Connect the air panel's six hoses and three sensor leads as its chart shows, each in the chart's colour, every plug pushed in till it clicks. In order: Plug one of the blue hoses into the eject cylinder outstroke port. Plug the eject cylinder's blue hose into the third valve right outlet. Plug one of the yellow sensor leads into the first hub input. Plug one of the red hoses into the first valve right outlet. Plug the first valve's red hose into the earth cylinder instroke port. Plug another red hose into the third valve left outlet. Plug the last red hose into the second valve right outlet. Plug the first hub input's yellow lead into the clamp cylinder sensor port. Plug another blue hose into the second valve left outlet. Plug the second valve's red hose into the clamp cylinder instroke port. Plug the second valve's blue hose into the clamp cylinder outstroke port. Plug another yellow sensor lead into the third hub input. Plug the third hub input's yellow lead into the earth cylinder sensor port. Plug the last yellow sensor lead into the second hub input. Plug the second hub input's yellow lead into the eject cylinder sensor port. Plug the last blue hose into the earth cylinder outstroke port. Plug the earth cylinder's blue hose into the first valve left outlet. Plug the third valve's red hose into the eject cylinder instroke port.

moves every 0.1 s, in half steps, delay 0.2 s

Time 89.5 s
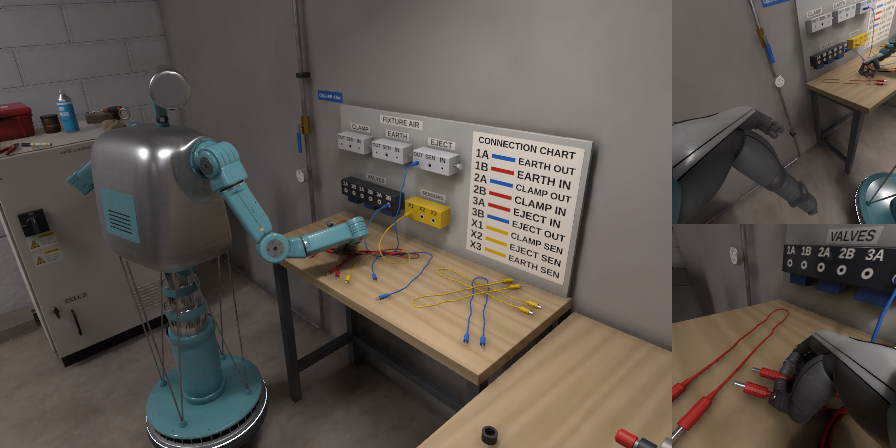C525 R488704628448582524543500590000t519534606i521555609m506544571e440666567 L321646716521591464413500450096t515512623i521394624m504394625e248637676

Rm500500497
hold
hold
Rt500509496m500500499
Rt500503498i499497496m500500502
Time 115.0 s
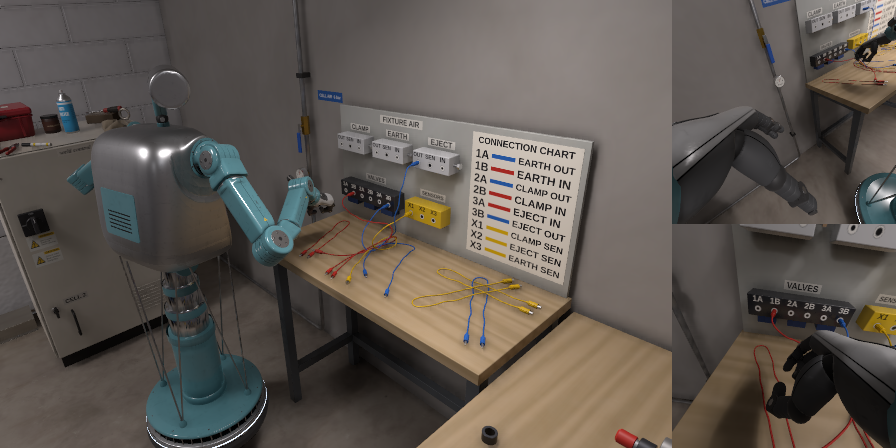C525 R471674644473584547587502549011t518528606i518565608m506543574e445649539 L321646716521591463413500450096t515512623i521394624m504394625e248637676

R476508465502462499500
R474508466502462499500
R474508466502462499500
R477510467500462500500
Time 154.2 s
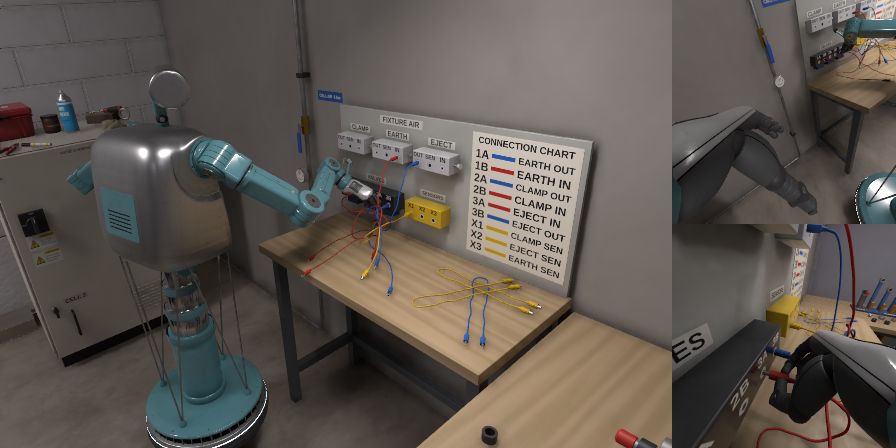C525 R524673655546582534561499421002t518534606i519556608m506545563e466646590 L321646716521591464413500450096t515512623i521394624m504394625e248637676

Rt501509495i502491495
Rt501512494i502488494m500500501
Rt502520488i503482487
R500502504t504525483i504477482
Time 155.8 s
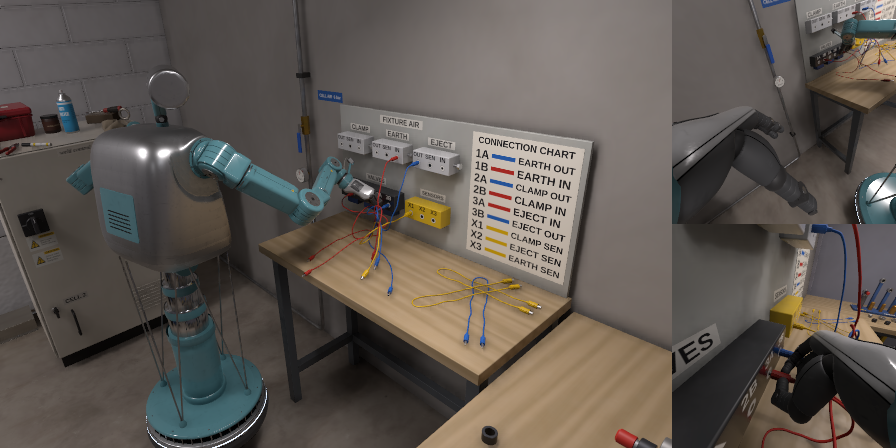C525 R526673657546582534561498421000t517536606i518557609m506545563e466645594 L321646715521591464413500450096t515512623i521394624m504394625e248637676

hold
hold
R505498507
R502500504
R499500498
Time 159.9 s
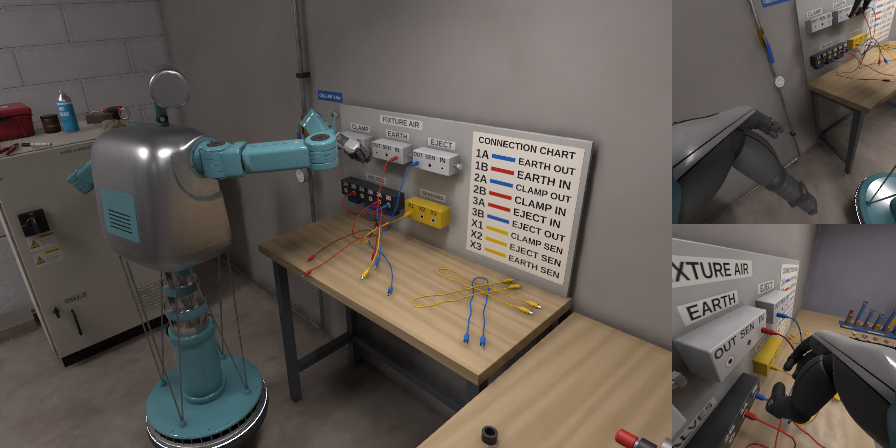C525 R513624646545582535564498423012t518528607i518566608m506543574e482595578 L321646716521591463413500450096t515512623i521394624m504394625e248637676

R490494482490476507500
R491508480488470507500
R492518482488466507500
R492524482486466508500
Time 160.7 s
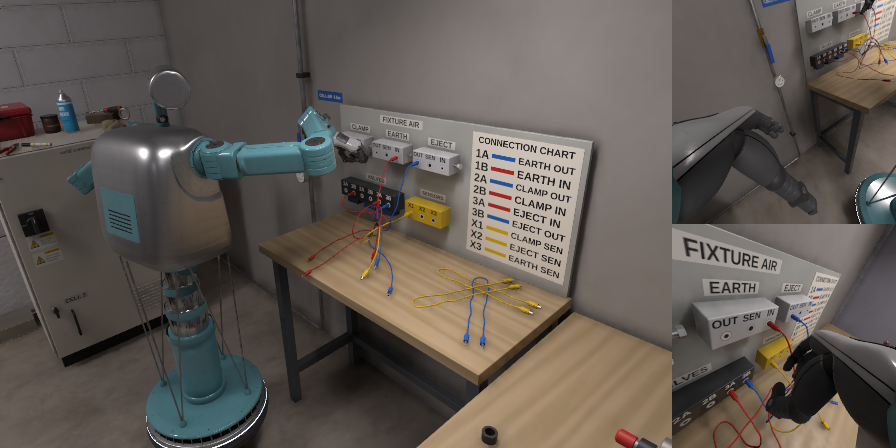C525 R508627638522592534590495456012t518528607i518566608m506543574e480596561 L321646716521591464413500450096t515512623i521394624m504394625e248637676

R489524481486466502500
R490524482486466502500
R492526482485466500500
R491526480485466500500
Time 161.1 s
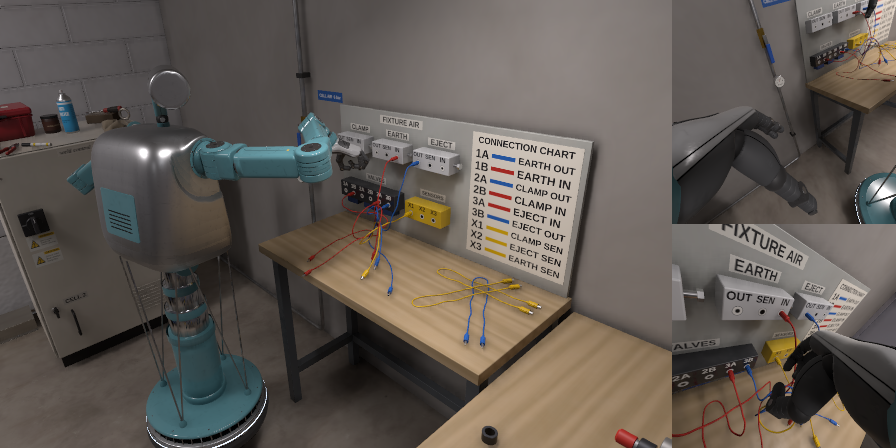C525 R506632634512595527598493482012t518528607i518566608m506543574e477597552 L321646716521591464413500450096t515512623i521394624m504394625e248637676

R489524481484466498500
R488524483486464497500
R488524483485464496500
R489524481485466496500
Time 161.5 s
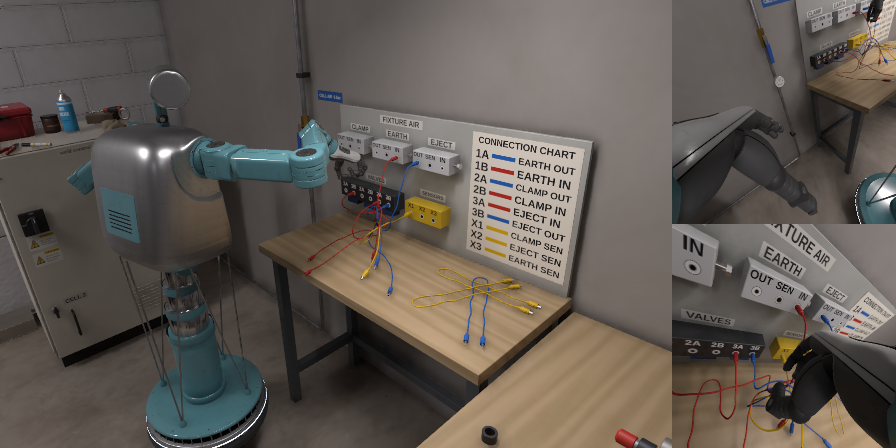C525 R504638630508598519599491508012t518528607i518566608m506543574e473599545 L321646716521591464413500450096t515512623i521394624m504394625e248637676

R489526481487466495500
R488526481487466495500
R488526481488466492500
R488526481487466490500
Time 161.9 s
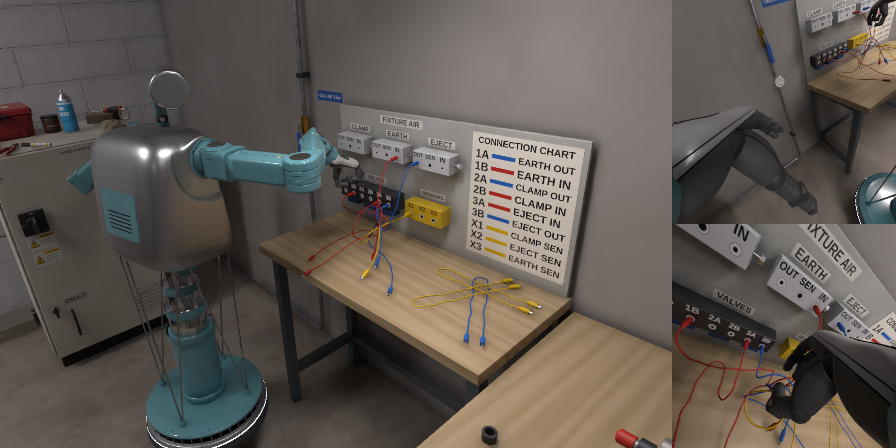C525 R501643625508599510594489533012t518528607i518566608m506543574e469599538 L321646716521591464413500450096t515512623i521394624m504394625e248637676

R488524481487464490500e478506470
R488524481489464490500e478508470
R486524482491466489500
R487524480491466489500
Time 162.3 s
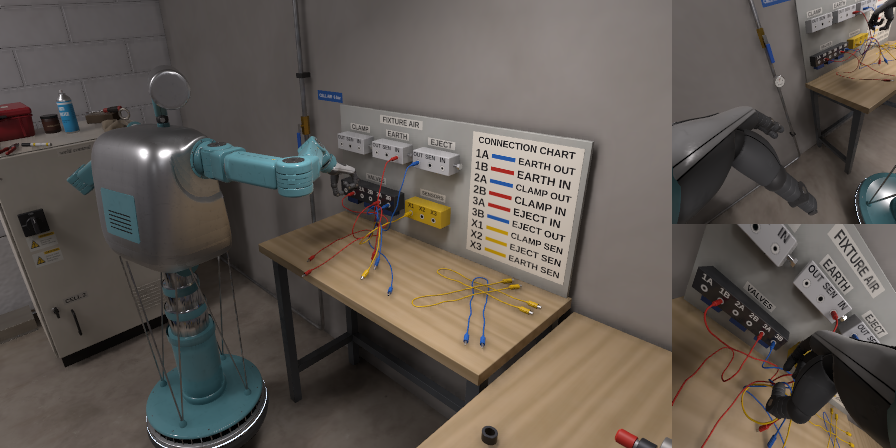C525 R499649621513599504581487557012t518528607i518566608m506543574e465601532 L321646716521591463413500450096t515512623i521394624m504394625e248637676

R486528478491466489500
R487526480493466488500
R485526480492466486500
R487526480494464485500
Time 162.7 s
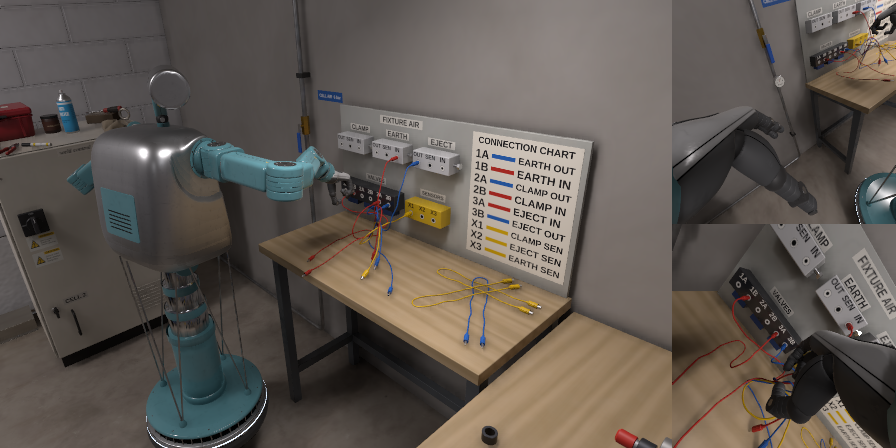C525 R496654617522598502563485576012t518528607i518566608m506543574e459600526 L321646716521591464413500450096t515512623i521394624m504394625e248637676

R487526480494464487500
R486526478496466486500e469494474
R486526478498466486500e468496477
R486526478498466486500
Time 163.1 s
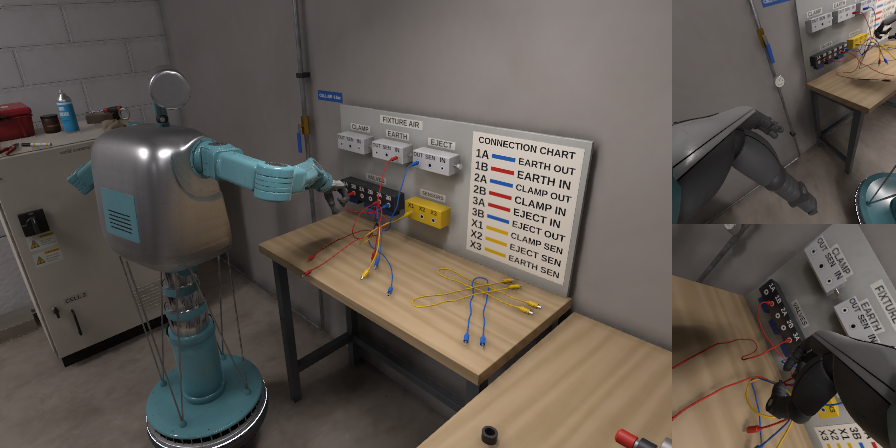C525 R493659613531595504540483590012t518528607i518566608m506543574e453598521 L321646716521591464413500450096t515512623i521394624m504394625e248637676

R488528477498466486500
R489526479500466485500
R488528477500466485500
R486528478502464484500
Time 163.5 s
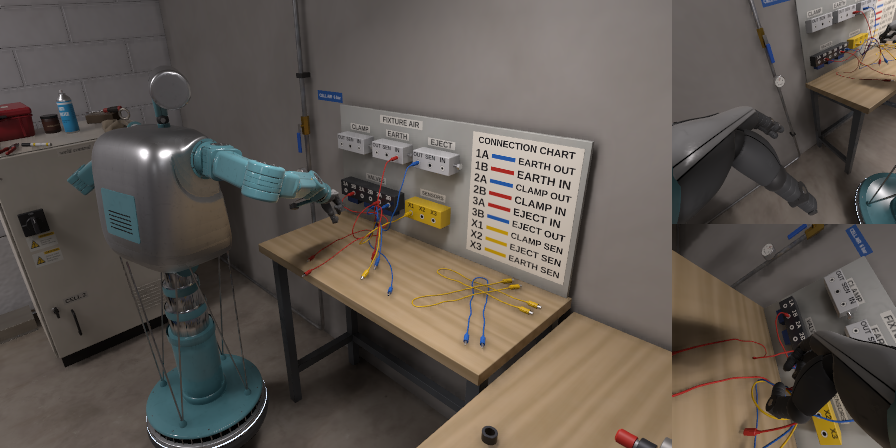C525 R491665608540591512514481597012t518528607i518566608m506543574e447595517 L321646716521591464413500450096t515512623i521394624m504394625e248637676

R488528477503464486500
R488526477503466486500
R489526479504466485500
R488528477507466486500
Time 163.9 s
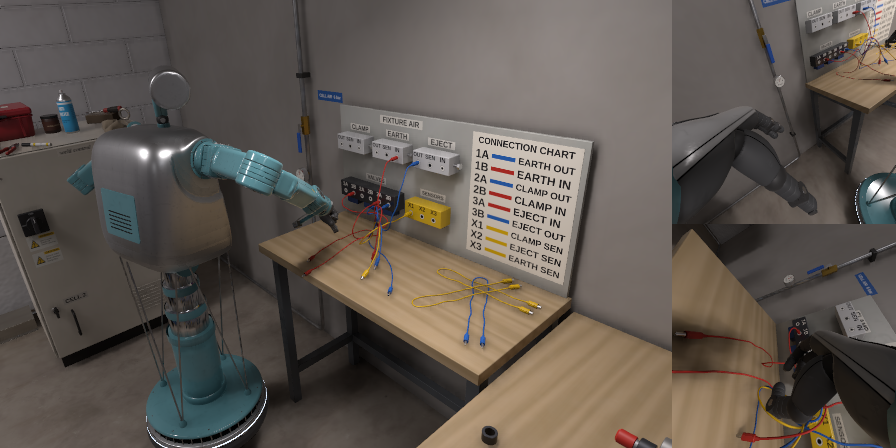C525 R489670604545586524487479597012t518528607i518566608m506543574e447590517 L321646716521591464413500450096t515512623i521394624m504394625e248637676

R488528477508466488500
R492528477508466488500
R497528477506468489500
R509528476506472489500
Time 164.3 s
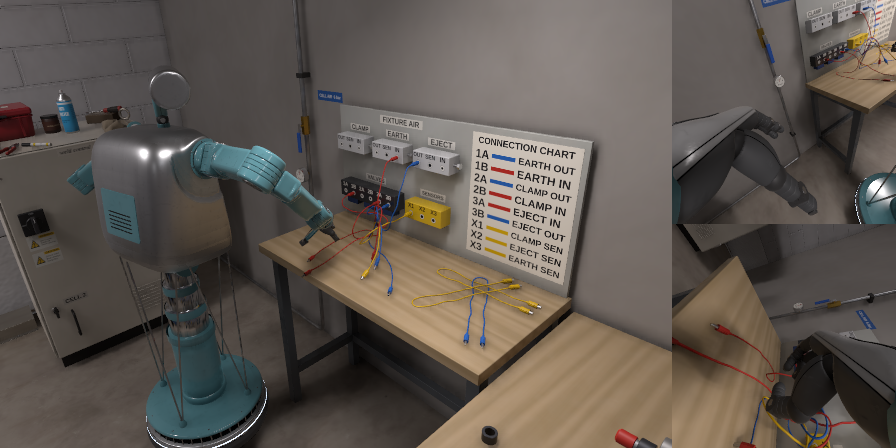C525 R486675600546579540461477589012t518528607i518566608m506543574e449590519 L321646716521591464413500450096t515512623i521394624m504394625e248637676

R526528475505476491500
R549530477504482494500
R566532480503488497500
R577530486
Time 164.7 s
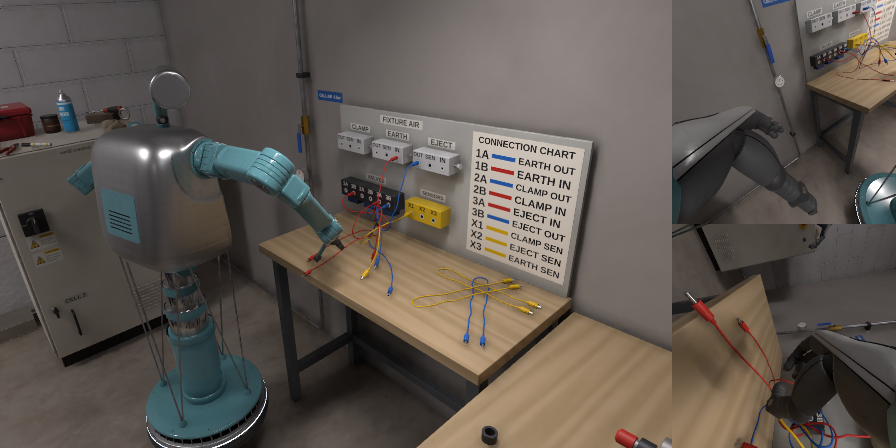C525 R491681595542574551444477580012t518528607i518566608m506543574e455593523 L321646716521591464413500450096t515512623i521394624m504394625e248637676

R580528493
R576524504
R568520512
R553516516
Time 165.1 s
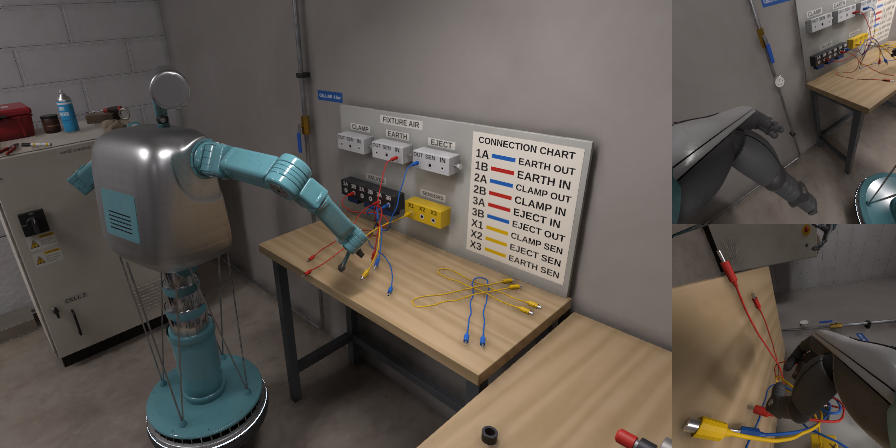C525 R507687594541574553442476578012t518528607i518566608m506543574e465600532 L321646716521591464413500450096t515512623i521394624m504394625e248637676

R536512517
R518506512499500498500
hold
hold
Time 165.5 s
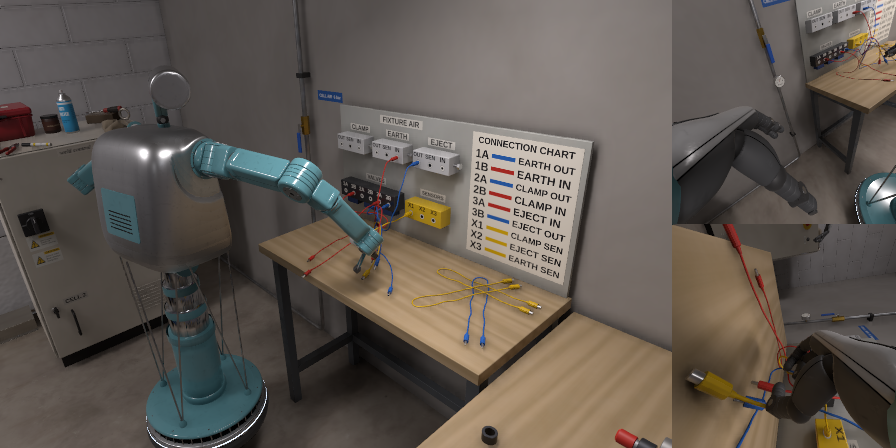C525 R516690597541574553442477578012t518528607i518566608m506543574e469605538 L321646716521591464413500450096t515512623i521394624m504394625e248637676

hold
R504502505
R508502508
R507502506
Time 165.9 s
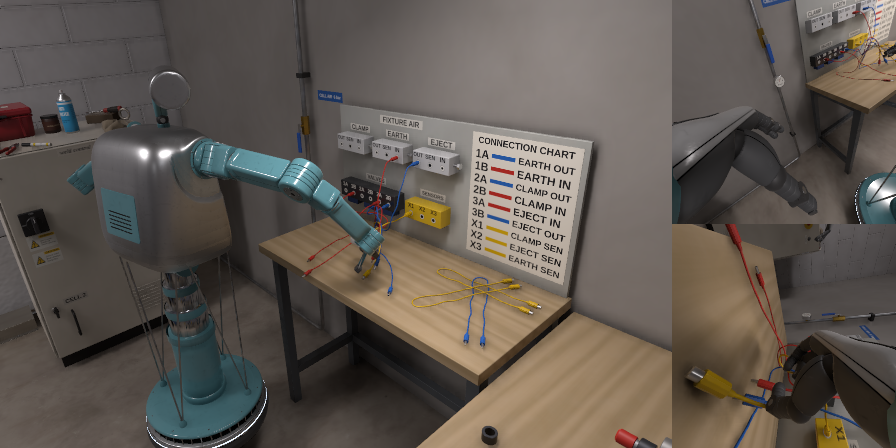C525 R516690597542574553442477578012t518528607i518566608m506543574e469605539 L321646716521591464413500450096t515512623i521394624m504394625e248637676

hold
R500500500
hold
hold
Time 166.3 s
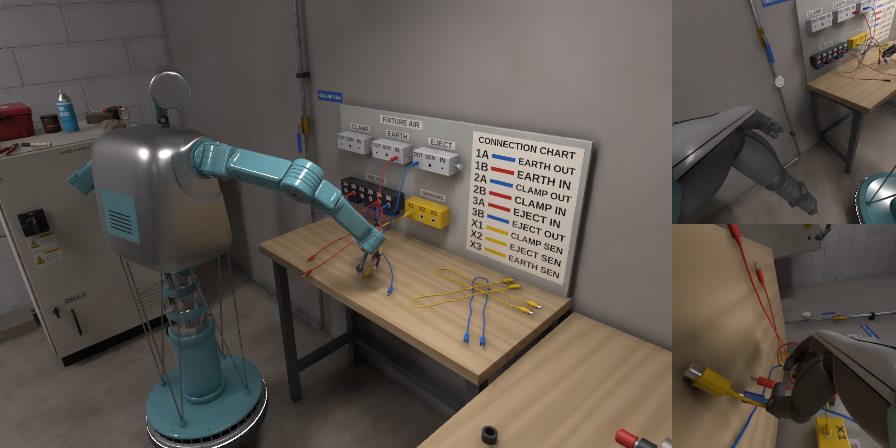C525 R517690598542574553442477578012t518528607i518566608m506543574e470605540 L321646716521591464413500450096t515512623i521394624m504394625e248637676

R505502507497500497500
R510506513493498494500
R518508521495498493500
R522510521496498495500
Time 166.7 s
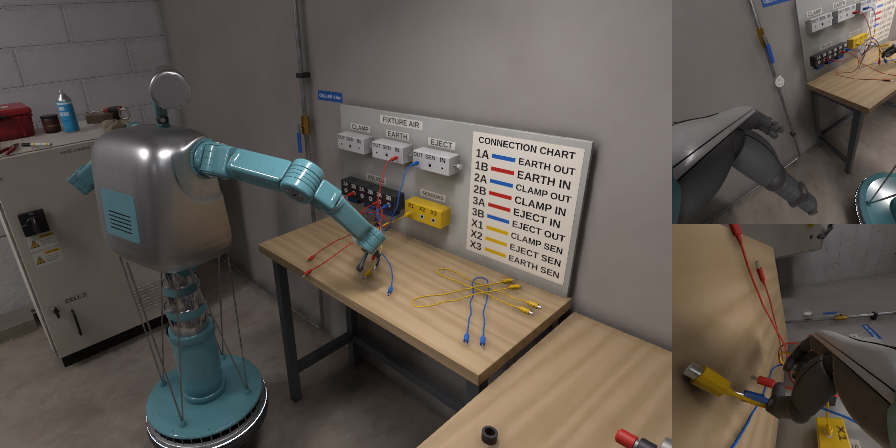C525 R518690599543574551441480578012t518528607i518566608m506543574e470605540 L321646716521591464413500450096t515512623i521394624m504394625e248637676

R518512521
R513516514
R503520507
R497524503
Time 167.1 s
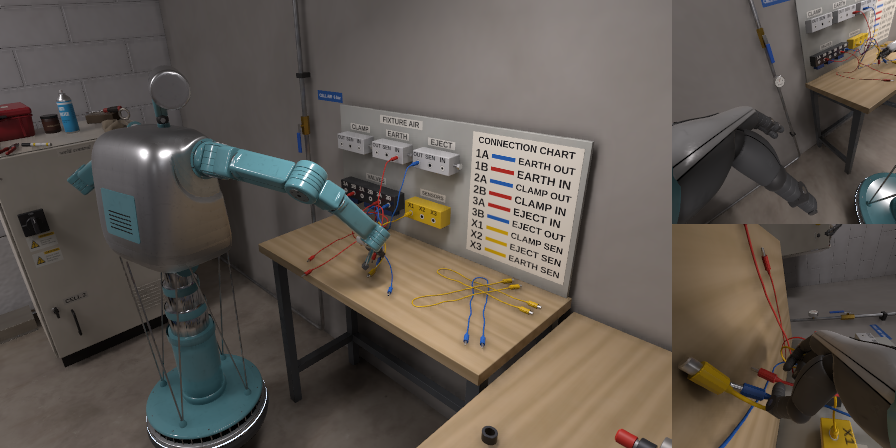C525 R522693603544574551440482578012t518528607i518566608m506543574e473608545 L321646716521591464413500450096t515512623i521394624m504394625e248637676

R496522500
R496516500
R498508501
R500504500
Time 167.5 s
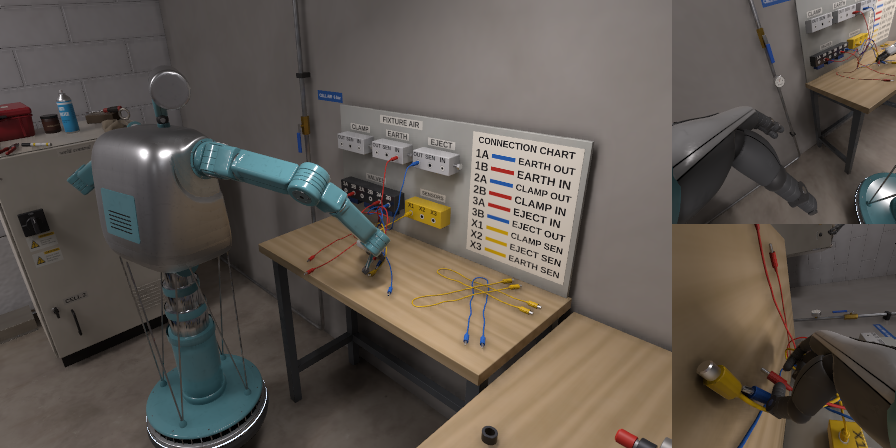C525 R521697603544574551440482578012t518528607i518566608m506543574e474611547 L321646716521591464413500450096t515512623i521394624m504394625e248637676

hold
hold
hold
Rt499500500
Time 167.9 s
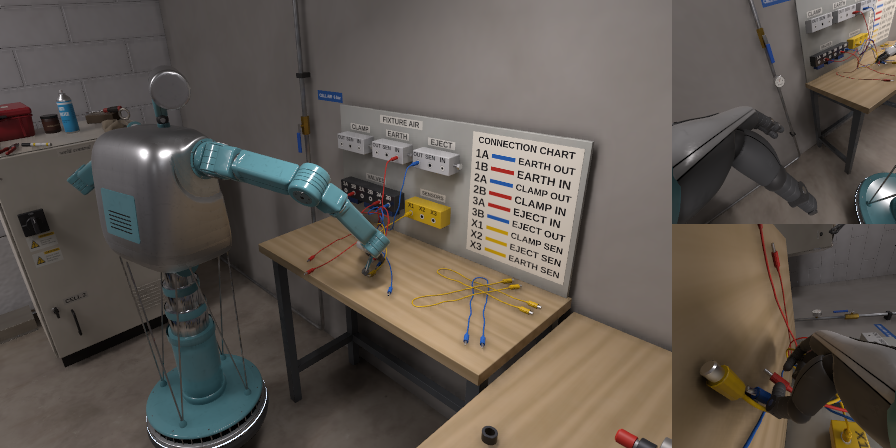C525 R521698603544574550440483578012t518528607i518566608m506543574e474611547 L321646716521591464413500450096t515512623i521394624m504394625e248637676

hold
Rt500503500i500497500
Rt500505500i500494500
Rt501505500
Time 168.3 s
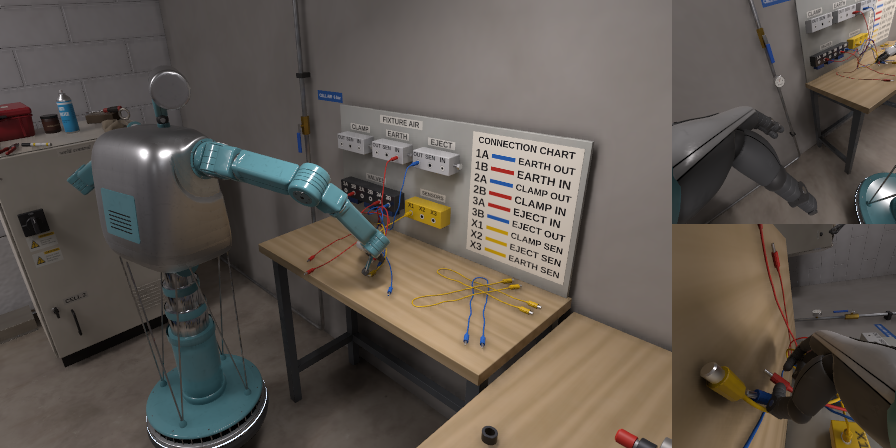C525 R521698603544574550440483578011t517528606i518566608m506543574e474611547 L321646716521591464413500450096t515512623i521394624m504394625e248637676

Ri501494500
Ri501494500
Rt500501500i501494500
Rt500502500i501494500
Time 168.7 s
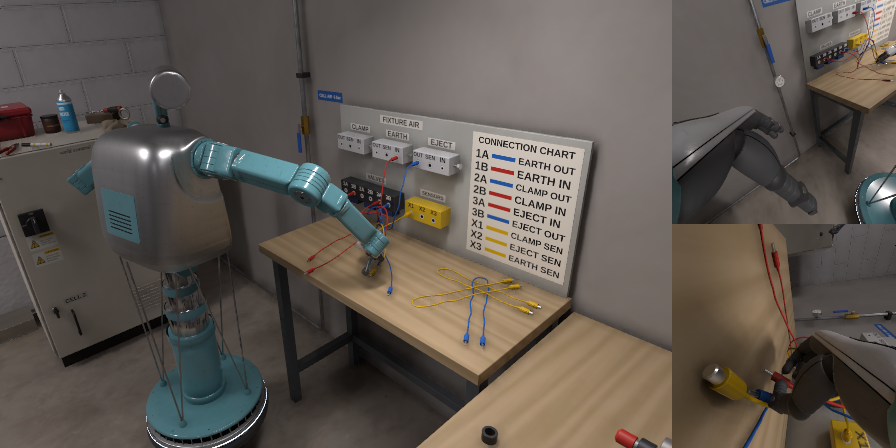C525 R521698603544574550440483578002t518533607i518558609m506543574e474611547 L321646716521591464413500450096t515512623i521394624m504394625e248637676

Rt500500499i500497498
Rt501505497i501494496m500500498
R500500500t501509495i502491494m500500497
Rt501511495i502490495m500500497
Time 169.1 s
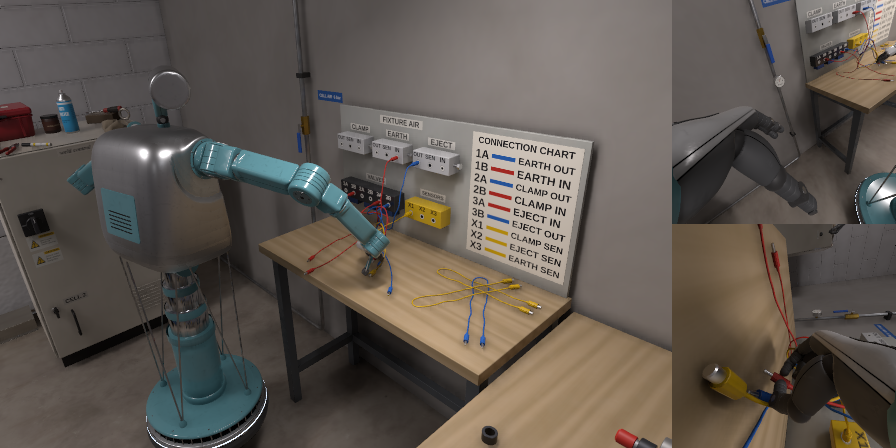C525 R521698603544574550440483578002t518532607i519556608m506543573e474611547 L321646716521591464413500450096t515512623i521394624m504394625e248637676

Rt501510495m500500497
Ri500490494m500500497
Rm500500497
hold
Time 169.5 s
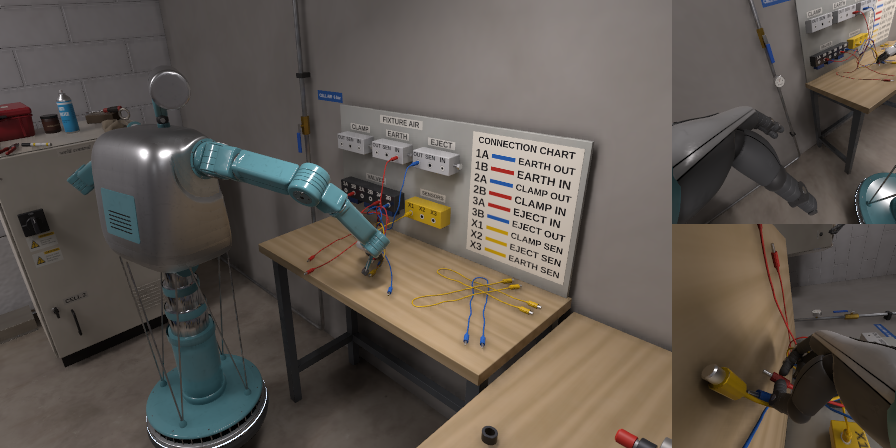C525 R521698603544574550440483578001t518533607i519556609m506543569e474611547 L321646716521591464413500450096t515512623i521394624m504394625e248637676

Rt501511494m500500497
Rt501512493i503488493m500500497
R497498497m500500497
R493494494m500501498
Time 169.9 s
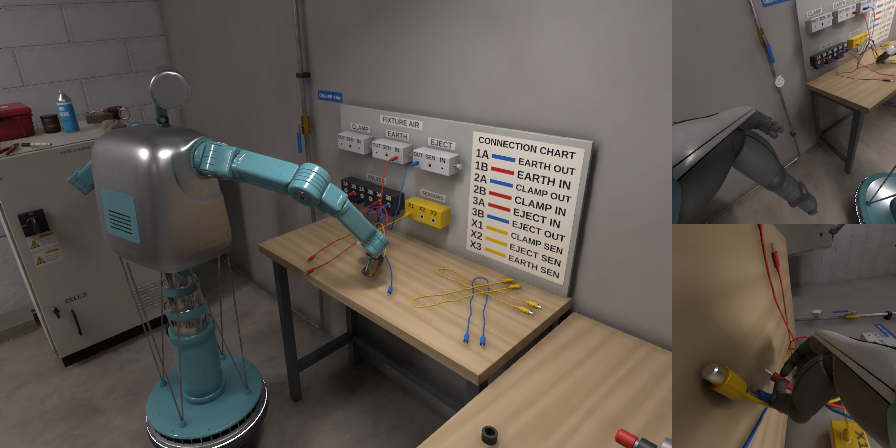C525 R521698603544574550440483578002t518533608i518556609m506543566e474611547 L321646716521591464413500450096t515512623i521394624m504394625e248637676

R487490490m500501498
R483486486
R477482482500502500500
R471476480498504501500
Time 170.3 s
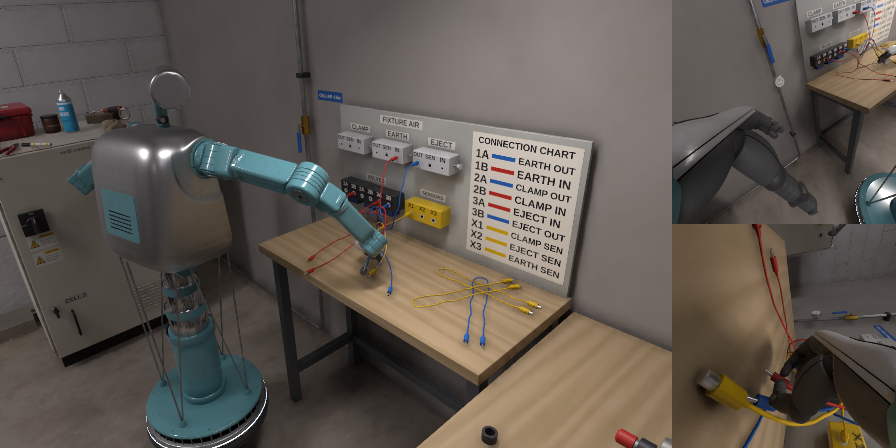C525 R518696601544574550440483578002t518533608i518556609m506544563e472608544 L321646716521591464413500450096t515512623i521394624m504394625e248637676

R470470481497506503500
R467466484497510508500
R467466490496514511500
R468464497493520514500
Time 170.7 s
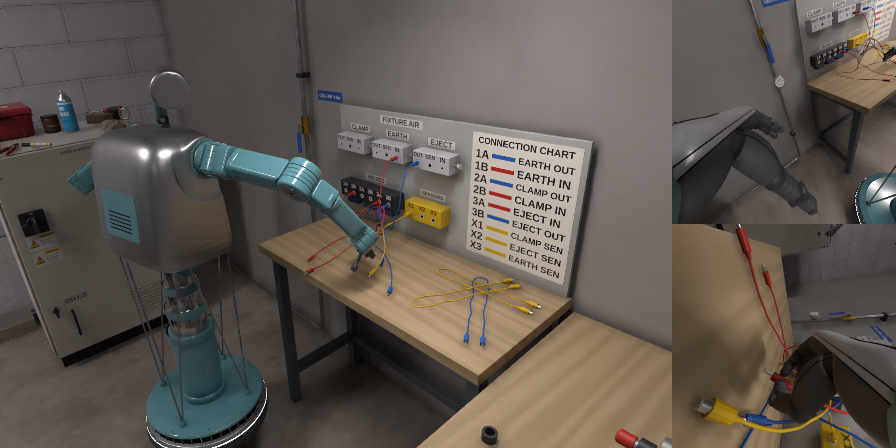C525 R512690597545576547444483581002t518533608i518555609m506544563e467602535 L321646716521591464413500450096t515512623i521394624m504394625e248637676

R469466503490526517500
R468466507488528518500
R470466511491530519500e475466478
R472464510491530519500e477464482
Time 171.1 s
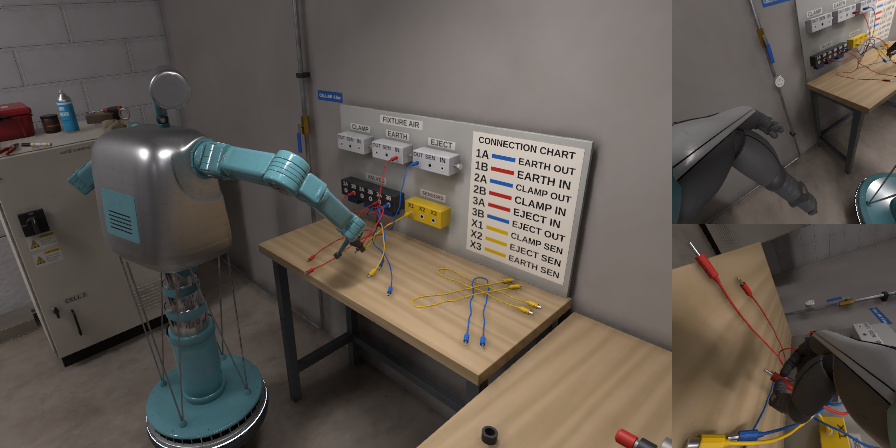C525 R505683597543584534461483591002t518533608i518555609m506544563e460594528 L321646716521591464413500450096t515512623i521394624m504394625e248637676

R472464510492530521500
R472466510492530521500
R472466510494530522500
R474466509496530521500
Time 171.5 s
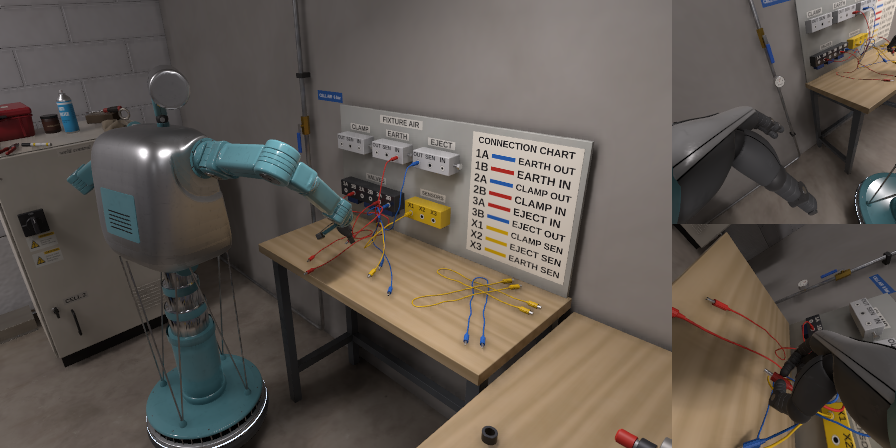C525 R499676599536591519485486598002t518533608i518555609m506544563e457585526 L321646716521591464413500450096t515512623i521394624m504394625e248637676

R475468509497530523500
R478470514499530522500
R480470520499530522500
R484472524501530522500
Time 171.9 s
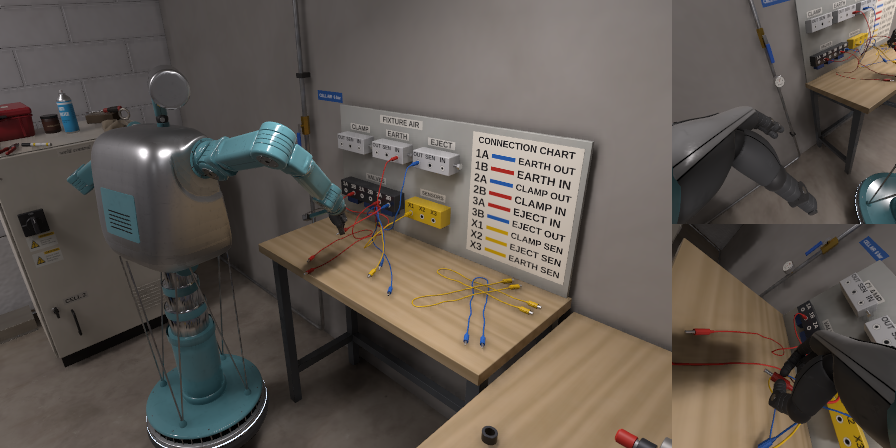C525 R493670600524597510509488599002t518533608i519555609m506544563e456575528 L321646716521591464413500450096t515512623i521394624m504394625e248637676

R490476528503530523500
R495478533505530522500
R498480536505530522500
R497480538507530521500
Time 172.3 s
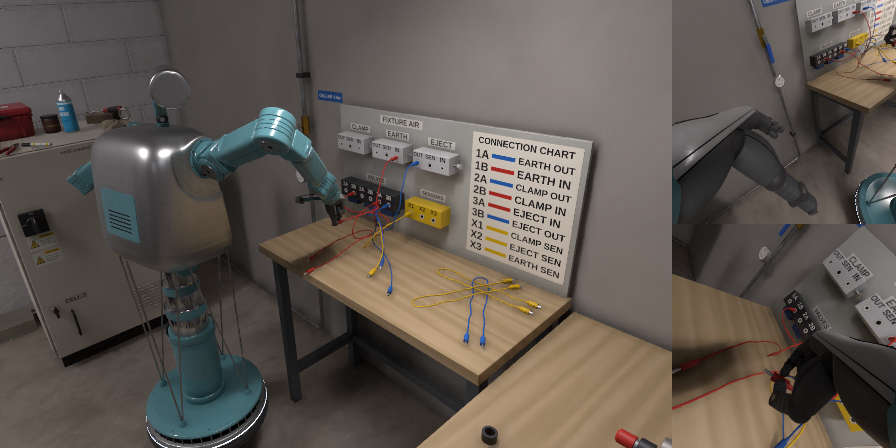C525 R490664606510599508533489594002t518533608i519555609m506544563e457569534 L321646716521591464413500450096t515512623i521394624m504394625e248637676

R498480540507530521500
R500480539509530520500
R499480538509532520500
R499480538511532519500
